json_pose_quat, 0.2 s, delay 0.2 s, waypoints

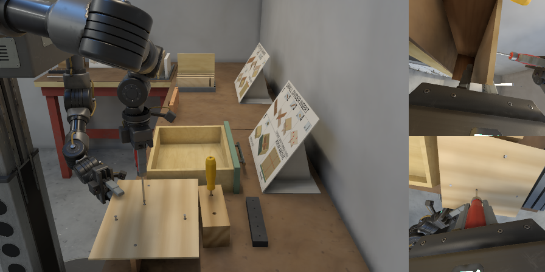R 379 -209 1016, -1 -1 -100, 43 -90 1, 27. L 302 -172 887, 68 -73 0, 0 0 100, 22. Base. Camera 560 -995 1469, -1 91 -42, 100 2 0
{"right": {"position": [0.379, -0.209, 1.016], "rotation": [0.005, 0.976, 0.219, -0.004], "gripper": 0.027}, "left": {"position": [0.302, -0.172, 0.887], "rotation": [0.659, 0.658, 0.258, 0.258], "gripper": 0.022}, "base": [0.000, 0.000, 0.000]}

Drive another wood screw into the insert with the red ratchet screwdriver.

{"right": {"position": [0.380, -0.209, 1.012], "rotation": [0.004, 0.959, -0.283, -0.002], "gripper": 0.000}, "left": {"position": [0.303, -0.173, 0.887], "rotation": [0.659, 0.654, 0.262, 0.262]}}
